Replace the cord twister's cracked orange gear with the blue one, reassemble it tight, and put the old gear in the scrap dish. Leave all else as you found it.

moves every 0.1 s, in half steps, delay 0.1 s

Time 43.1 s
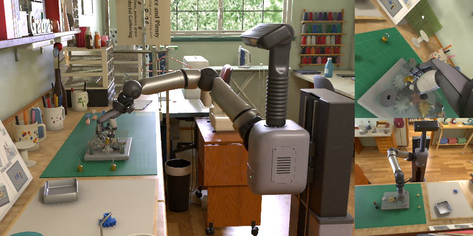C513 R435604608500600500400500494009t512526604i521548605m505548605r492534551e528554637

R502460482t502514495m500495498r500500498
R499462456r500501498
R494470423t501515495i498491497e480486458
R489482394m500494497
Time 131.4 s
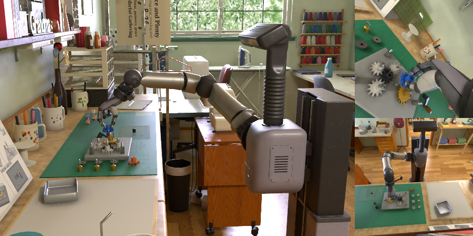C513 R433596625500600500400500494010t513528604i519551605m505549606r492536547e528563649

hold
hold
hold
R504516498500490500500
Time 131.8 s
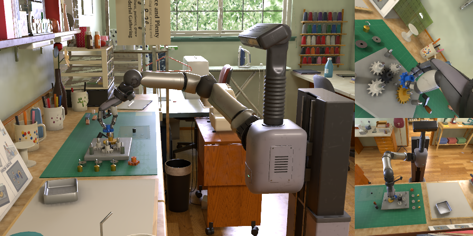C513 R433597626500600500400500494010t513528604i519551605m505549606r492536547e528563649

R506534499500480500500
R507548500500480500500
R504548501t500510497
R504534498
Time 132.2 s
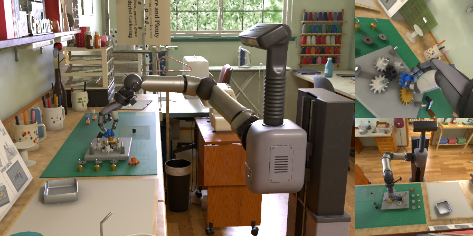C513 R434602626500600500401500485010t513528604i519551605m505549606r492536547e528566650

hold
hold
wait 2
R501500498
R500504500
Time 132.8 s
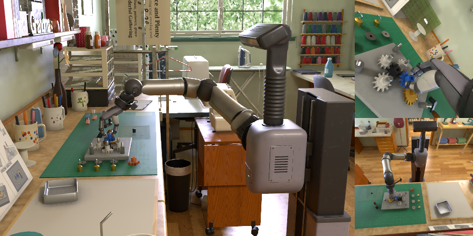C513 R434606626500600500401500484010t513528604i519551605m505549605r492536547e528567652

R500508500
R500510500
R501510498
R501510498
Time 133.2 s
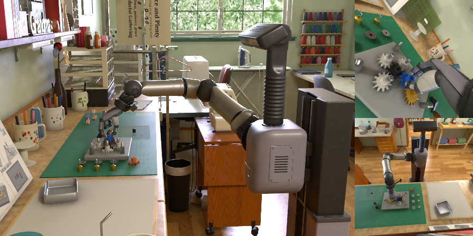C513 R434607626500600500401500484010t513528604i519551605m505549605r492536547e528568652

R501512498
R501512498
R501512498
R502510497
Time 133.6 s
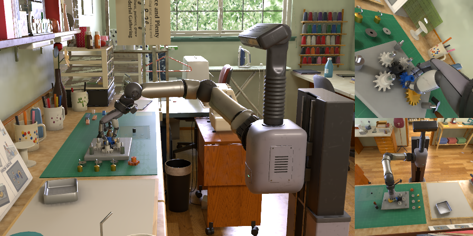C513 R434609626500600500401500484010t513528604i519551605m505549605r492536547e528568652

R502512497
R502512497
R501510498
hold
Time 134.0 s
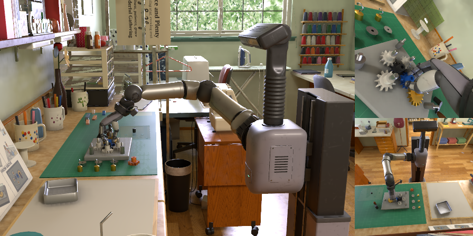C513 R434611626500600500401500484010t513528604i519551605m505549605r492536547e528569652

hold
Rt500508498i500496499m500496498
Rt500503499i500499499m500499499
Rt500499500i500501500m500501500
Rt500498500i499502500m500502500
Rt500497500i500503500m500504500
Rt500496500i500504500m500505500
Rt500492500i500508500m500511500r500499504
